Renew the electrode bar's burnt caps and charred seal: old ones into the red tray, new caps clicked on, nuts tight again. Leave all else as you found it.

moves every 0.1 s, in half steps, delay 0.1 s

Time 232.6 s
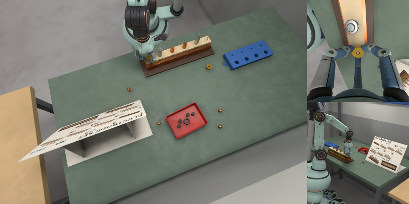C572 R492667362509599504451508413024t500480647i518509646m483510645e492559433

R499498498511616504500
R499498498512616503500
R500500500512616503500
R498500501512618503500
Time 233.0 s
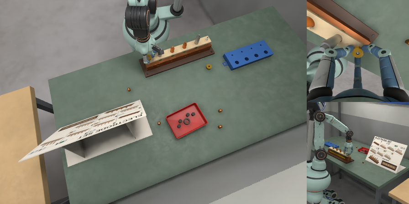C572 R492667362509600504404510473024t500480647i517509646m482509645e491559433

R498500501511618504500t500510495i488495494m511495495
R500500500511618504500t500504499i496498499m504498499
R500498500510608502500t500499500i501500500m500501500
R500500500507568501500t500497500i503501501m498501500
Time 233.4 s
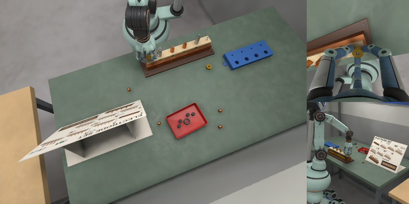C572 R491667362509600504424505565026t500479647i518509646m481510646e492559434

Rt500496499i503502500m497502499
R500500500
hold
R500498500500492500500t500499500i501501500m500500501
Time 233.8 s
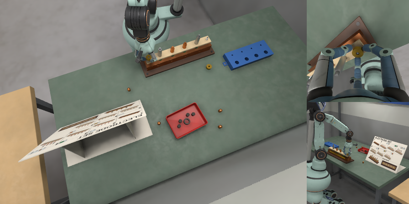C572 R491667362509599504431504572033t500475646i521511646m478512645e492559433

R500492500495452498500i501501501m500500501
R500486500489406496500i501501501
R500484500489388496500m500501500
R500488500489386496500
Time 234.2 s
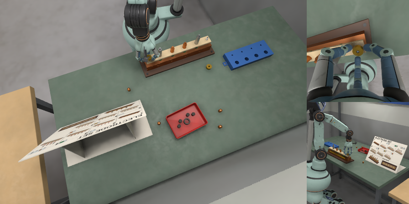C572 R491665362509599504403508522034t500475646i522512647m478512646e492559435

R500494500489382496500
R500498500488382497500i500501500
R500500500489386496500
R500500500489384496500
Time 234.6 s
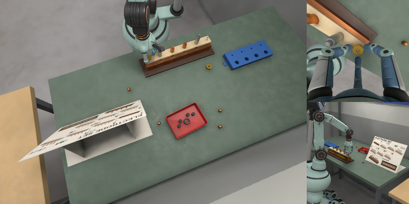C572 R491664362509600504422510438034t500475646i522513647m478513646e492559435

R500500500489382496500
R500500500489382496500
R500500500489384496500
R500500500489382494500
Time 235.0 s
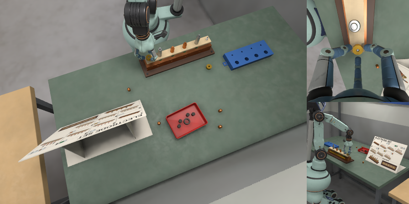C572 R491664362509599504500504400035t500475646i522513647m478513646e492559435

R500500500489384494500
R500500500488384497500
R500500500488382497500
R500500500488382497500
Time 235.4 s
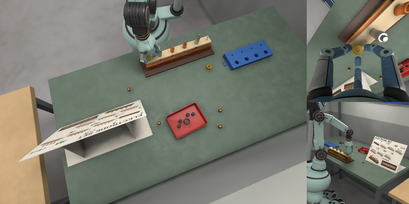C572 R491664362509599504577495437035t500475646i522513647m478513646e492559435

R500500500489382496500
R500502500489382496500
R500508500488384497500
R500514500488384497500t500504501i496497500m503498501
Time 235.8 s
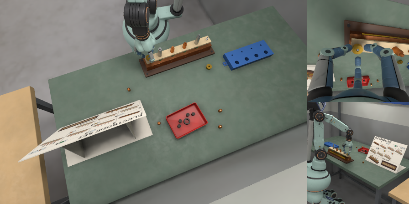C572 R491664362510599504599490510035t500475646i522513647m478513646e492559435

R500516500488382497500
R500514500489400496500t500505500i495497500m504497500
R500508500497482499500t500506500i499499500m505497500
R500502500508570503500t500501499m505497499
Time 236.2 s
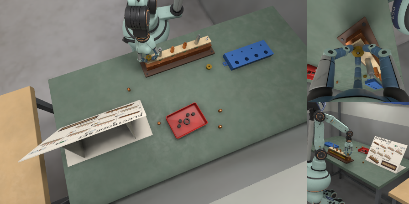C572 R491667362510599504570491570027t500480647i519511647m481511647e492559433

R501500502511608504500t500505498i493496497m506496497
R501500502511616504500t500510495i485492493m512492493
R498500501512618503500t500515494i481490490m516490491
R500500500512618503500t500514493
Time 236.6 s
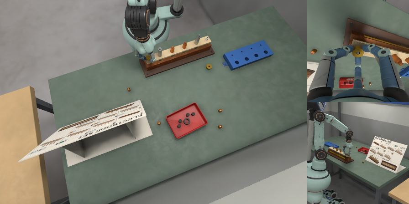C572 R491667362509599504599491492024t500480647i518510647m483510646e492559433

R500500500512616503500
R500500500512614503500t500513494
R500500500512616503500i482491490
R500500500511618504500
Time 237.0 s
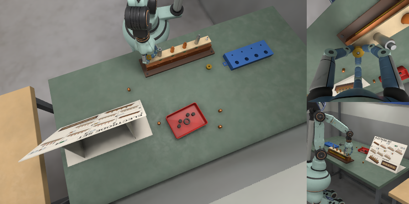C572 R491667362509599504565497424024t500480646i518510647m484510646e492559433

R500498500511616504500
R500498500512618503500m513490493
R500500500512614503500
R500500500512616503500
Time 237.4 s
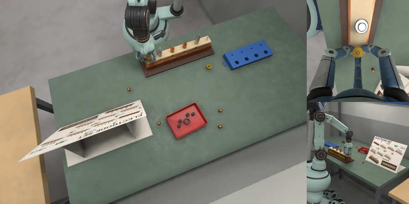C572 R491667362509600504472506404024t500480647i518509646m483509646e492559433

R500500500512616503500
R500500500512616503500t500515493i483493491m514492493
R500500500512620503500
R500498500511616504500
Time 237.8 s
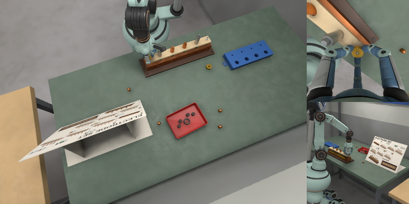C572 R491667362509600504413510452023t500480647i517509646m483509646e491559433

R500498500511616504500
R501500502511618504500t500511495i488494495m512494495
R500500500512616501500t500504498i496498498m504498498
R500498500510600502500t500499500i501500500m499500500
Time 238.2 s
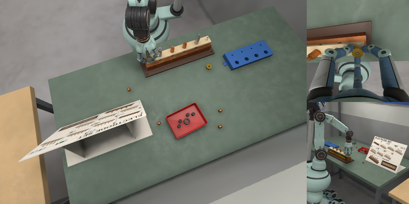C572 R491667362509599504413506550024t500479647i517510646m482509647e492559433

R500492500503516501500t500497500i503501500m498501499
R501484502492430497500t500495500i504502500m497502499
R500484500489390496500
R500488500489382496500t500498500m499501500
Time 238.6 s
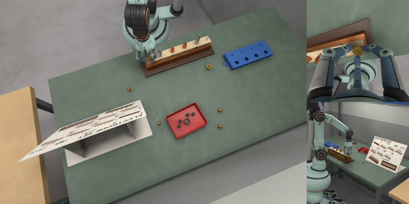C572 R491665362509600504403508522033t500474647i520512646m479511646e492559435

R500494500489384496500t500499500
R500498500489382494500i501501501m500501501
R500500500489384494500
R500500500488384497500
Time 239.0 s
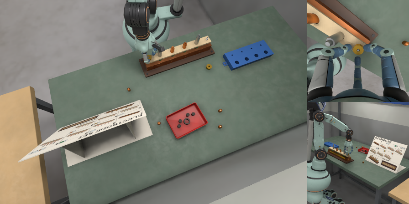C572 R491664362510599504423510437035t500474647i522513646m478512647e492559435

R500500500488384497500t500501499
R500500500489382496500
R499500498489384496500
R500500500489384496500
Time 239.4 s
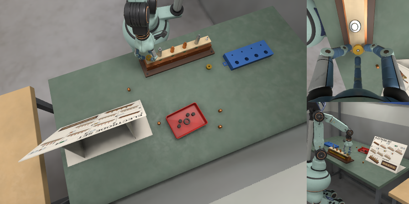C572 R491664362509599504499504400035t500475646i522513647m478512647e492559435

R500500500489382496500
R500500500488382497500
R500500500488382497500
R500500500489384496500
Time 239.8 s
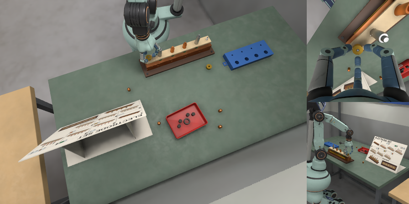C572 R491664362509600504577495437035t500475646i522513647m478512647e492559435

R500500500489384496500
R500502500489384496500
R500508500489386496500
R500514500488384497500t500504500i496497500m505498500
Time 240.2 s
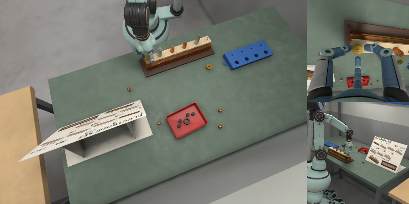C572 R491665362509599504597490521035t500475646i522513647m478512647e492559434

R500516500488384497500
R500514500489392496500t500504500i496497500m505497500
R500508500494434496500t500504501i495497500m501499500
R500502500497476499500t500501499i497498498m504498498
